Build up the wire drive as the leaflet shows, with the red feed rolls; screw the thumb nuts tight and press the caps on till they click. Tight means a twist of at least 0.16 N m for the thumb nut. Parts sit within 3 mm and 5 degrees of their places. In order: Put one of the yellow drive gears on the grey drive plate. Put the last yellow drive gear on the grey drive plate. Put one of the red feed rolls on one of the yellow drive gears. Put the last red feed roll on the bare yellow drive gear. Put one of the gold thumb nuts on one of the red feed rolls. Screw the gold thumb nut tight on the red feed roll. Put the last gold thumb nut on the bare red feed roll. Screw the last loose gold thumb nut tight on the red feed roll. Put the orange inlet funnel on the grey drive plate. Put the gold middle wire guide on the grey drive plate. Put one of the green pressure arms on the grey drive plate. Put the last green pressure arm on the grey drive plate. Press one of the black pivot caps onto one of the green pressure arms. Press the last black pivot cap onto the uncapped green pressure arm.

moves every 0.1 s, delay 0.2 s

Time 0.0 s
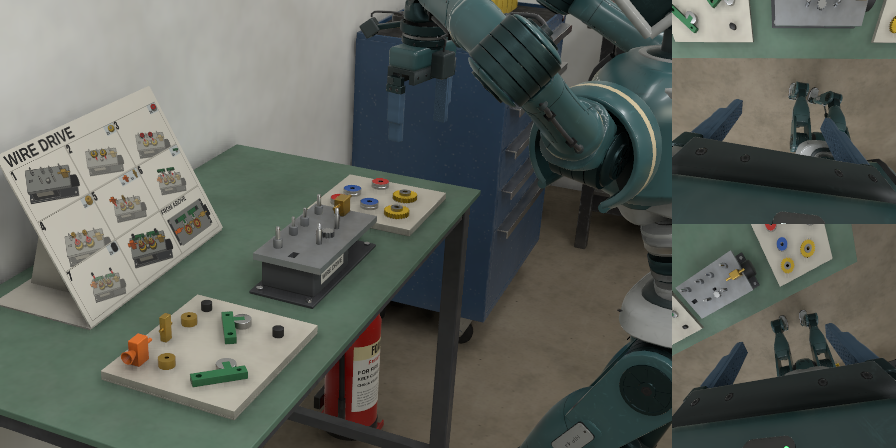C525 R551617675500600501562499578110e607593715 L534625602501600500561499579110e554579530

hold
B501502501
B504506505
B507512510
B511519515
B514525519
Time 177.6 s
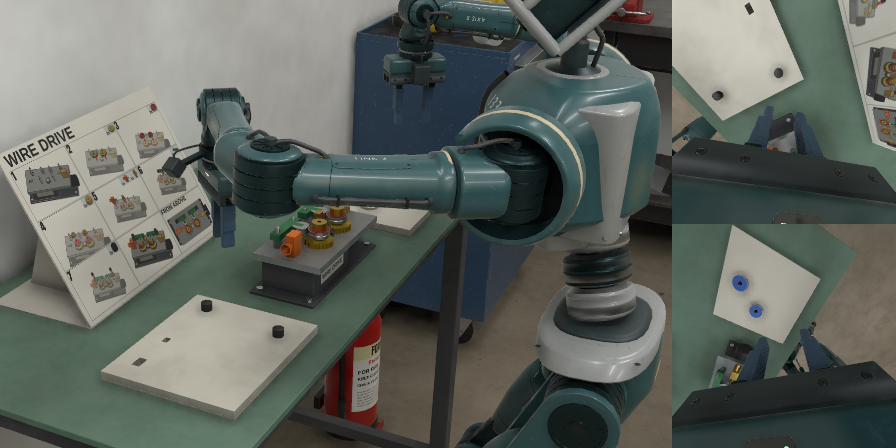C525 R541659710500600500597500525045e613617729 L459676607501600501461499592030e483620535

L493533492500507500500
L497527497e500507500
L499517499e500503501
L500508501
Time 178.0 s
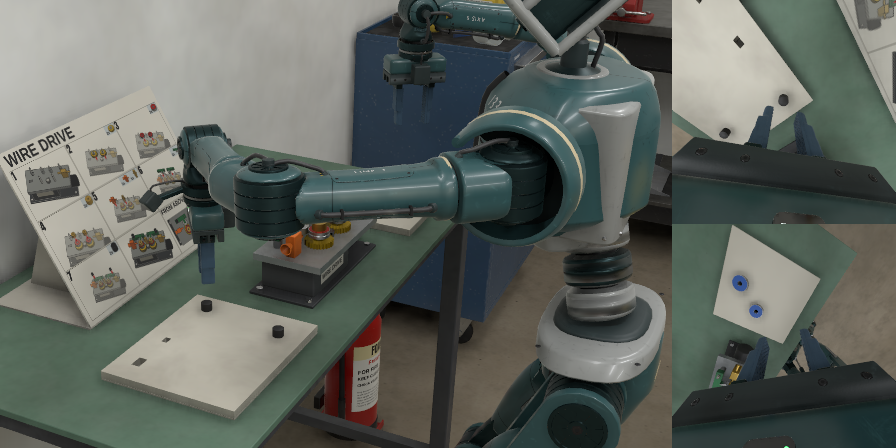C525 R541659710501600500597500525045e613617729 L454689601501600501478500598030e483626532

hold
L500501500
hold
hold
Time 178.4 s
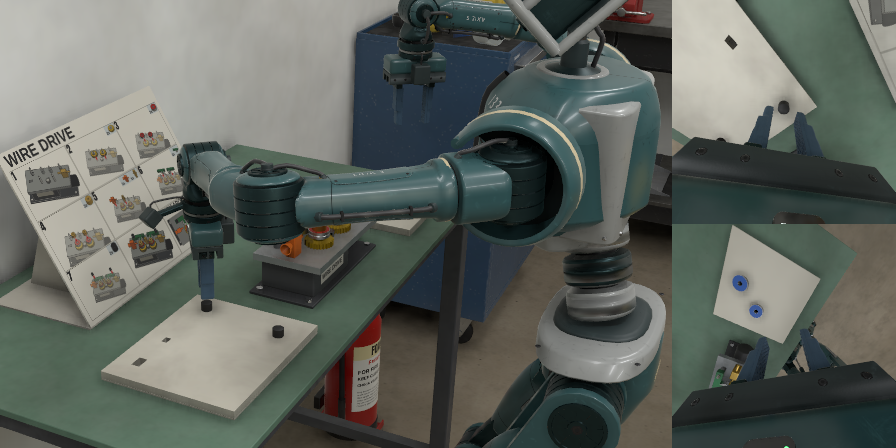C525 R541659710500600500597500525045e613617729 L453694601501600501479499598030e483627532

L500506500
L500513500
L501516500
L501515500
L500510500
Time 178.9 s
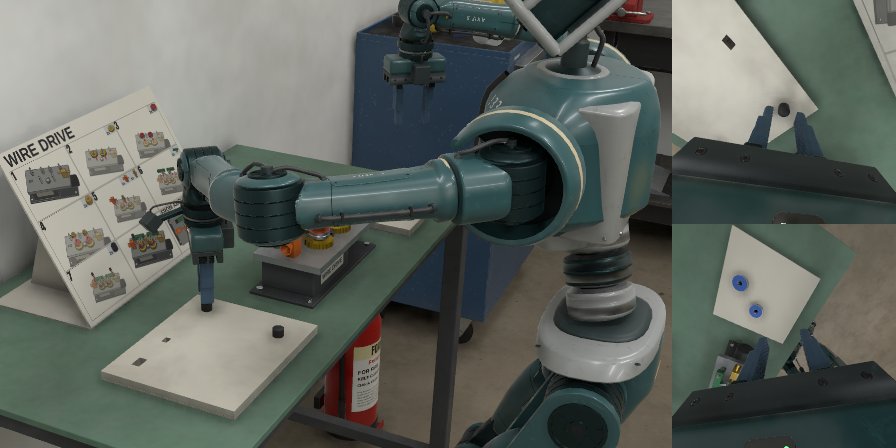C525 R541659710501600500597500525045e613617729 L453697601501600501478499598030e483629532

hold
L499501500
L500500500500500500470
L500500500
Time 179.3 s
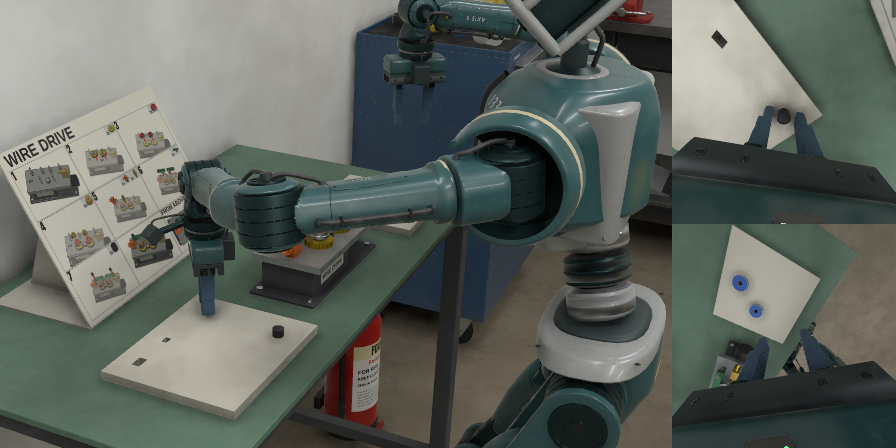C525 R541659710501600500597500525045e613617729 L454702601501600501479499598030e483631533

hold
hold
hold
hold
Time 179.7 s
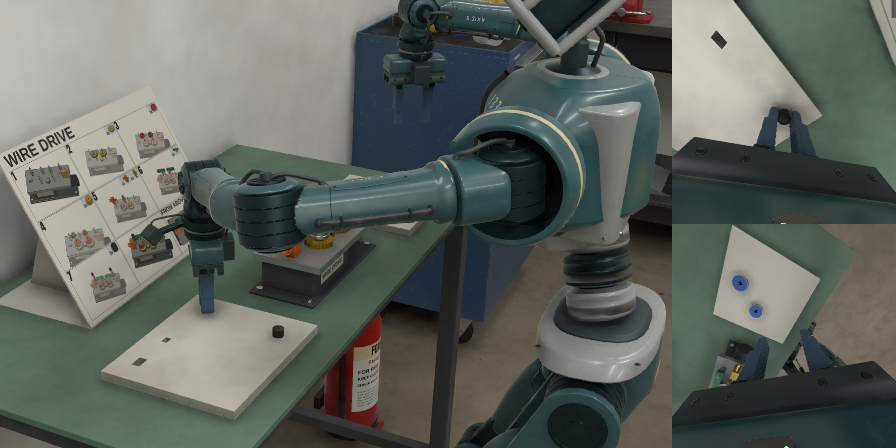C525 R541659710501600500597500525045e613617729 L453702601501600501479499598018e483631533

L500499500
L500494500
L500486500
L500476500
L500469500
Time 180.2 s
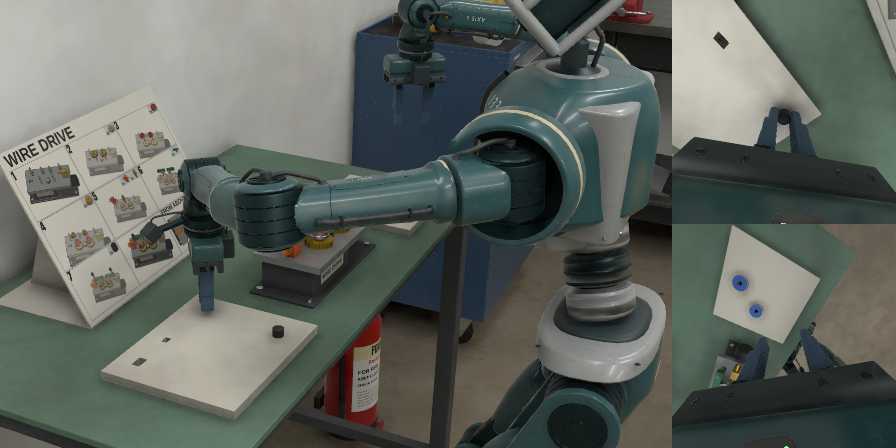C525 R541659710501600500597500525045e613617729 L453701601501600501479499598017e483630533

L500472500
L500480500
L500490500
hold
